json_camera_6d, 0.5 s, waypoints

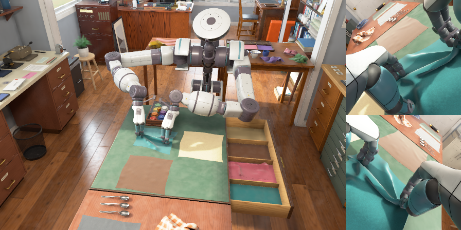R -192 108 1672, 0 83 56, -3 56 -83, 0, tips 22 57 150, 25 74 154, 6 65 151. L -32 135 1658, 0 84 55, 26 -53 81, 67, tips 21 -15 154, 30 -102 155, 6 -103 155. Base. Camera 1849, 0 -84 -55
{"right": {"position": [-0.192, 0.108, 1.672], "rotation": [1.000, 0.012, -0.023, -0.026, 0.560, -0.828], "gripper": 0.000, "thumb": [0.022, 0.057, 0.150], "index": [0.025, 0.074, 0.154], "middle": [0.006, 0.065, 0.151]}, "left": {"position": [-0.032, 0.135, 1.658], "rotation": [-0.965, -0.141, 0.220, 0.261, -0.530, 0.806], "gripper": 0.067, "thumb": [0.021, -0.015, 0.154], "index": [0.030, -0.102, 0.155], "middle": [0.006, -0.103, 0.155]}, "base": [0.000, 0.000, 0.000]}

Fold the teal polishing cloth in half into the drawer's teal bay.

{"right": {"position": [-0.193, 0.108, 1.672], "rotation": [1.000, 0.012, -0.023, -0.026, 0.560, -0.828], "gripper": 0.000, "thumb": [0.027, 0.084, 0.137], "index": [0.029, 0.047, 0.144], "middle": [0.007, 0.061, 0.149]}, "left": {"position": [-0.032, 0.143, 1.664], "rotation": [-0.965, -0.142, 0.220, 0.261, -0.530, 0.807], "gripper": 0.070, "thumb": [0.021, -0.012, 0.154], "index": [0.030, -0.103, 0.155], "middle": [0.006, -0.104, 0.155]}, "base": [0.000, 0.000, 0.000]}
